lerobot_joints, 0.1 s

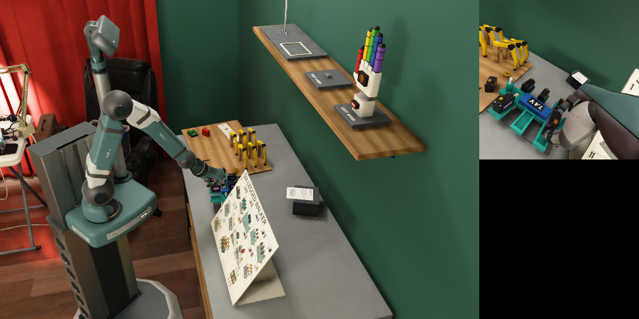R joints -64 15 134 -8 21, 237 433 123, -17 16 -97, 67 74 1, 21, tips 16 22 124, 16 71 125, 6 45 63. Torso joints 602. Base. Camera 1204 -580 1258, -52 63 -58, 77 64 0
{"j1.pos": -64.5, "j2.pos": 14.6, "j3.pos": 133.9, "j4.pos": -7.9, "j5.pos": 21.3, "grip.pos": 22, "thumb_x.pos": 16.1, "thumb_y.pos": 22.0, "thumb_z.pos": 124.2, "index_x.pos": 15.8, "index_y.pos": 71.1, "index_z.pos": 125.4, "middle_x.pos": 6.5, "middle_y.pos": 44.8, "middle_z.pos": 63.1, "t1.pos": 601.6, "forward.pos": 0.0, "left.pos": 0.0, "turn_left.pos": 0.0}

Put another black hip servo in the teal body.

{"j1.pos": -64.2, "j2.pos": 17.2, "j3.pos": 134.2, "j4.pos": -10.8, "j5.pos": 21.0, "grip.pos": 6, "thumb_x.pos": 17.9, "thumb_y.pos": 41.0, "thumb_z.pos": 119.2, "index_x.pos": 17.9, "index_y.pos": 51.7, "index_z.pos": 120.4, "middle_x.pos": 6.5, "middle_y.pos": 44.9, "middle_z.pos": 63.0, "t1.pos": 601.7, "forward.pos": 0.2, "left.pos": 0.0, "turn_left.pos": 0.0}
